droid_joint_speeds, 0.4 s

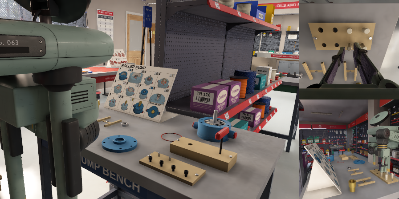R joints -113 106 76 98 -108 -101 12, 463 432 69, 0 0 -100, 1 100 0, 24. Torso joints 593. Base. Camera -161 -561 399, 78 58 -24, 61 -79 3

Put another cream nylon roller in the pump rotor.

[-0.01, -0.07, 0.05, 0.04, 0.06, 0.04, -0.01, 0.80, 0.001, 0.000, 0.000, 0.000]
